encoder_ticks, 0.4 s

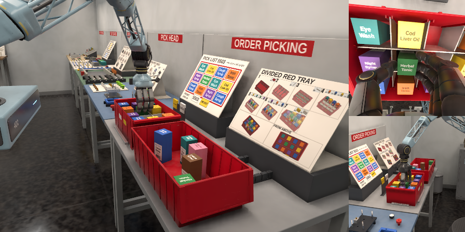R joints -33 54 23 83 -26 50 145, 584 561 129, -1 -4 -100, 18 -98 4, 48, tips 0 -36 176, 30 31 178, 0 36 179, -30 34 178. Torso joints 628. Base. Camera 380 -726 508, 27 91 -31, 96 -28 2
1672,2665,2306,2994,1753,2613,3694,48,0,-36,176,30,31,178,0,36,179,-30,34,178,628,0,0,2048

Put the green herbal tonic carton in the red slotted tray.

1672,2666,2306,2994,1753,2612,3695,58,0,-41,176,30,35,178,0,41,179,-30,38,178,628,0,0,2048
